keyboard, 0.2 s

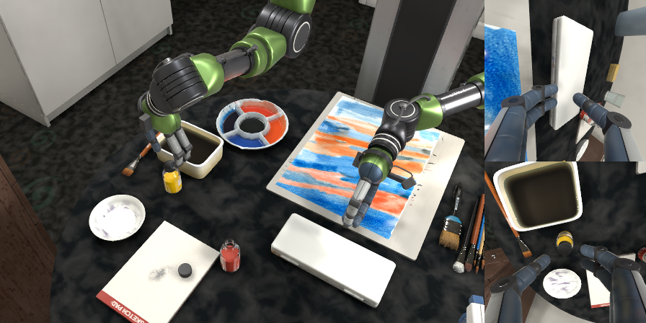R -162 713 655, 0 100 0, 78 0 -63, 46, tips 0 -32 146, 12 31 147, -12 31 147. L 222 768 522, -38 71 -59, -38 -71 -60, 22, tips 0 20 145, 12 -19 146, -12 -19 146. Camera 835, 0 75 66, 100 0 0

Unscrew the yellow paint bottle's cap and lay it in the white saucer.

L> d1 r6 w1
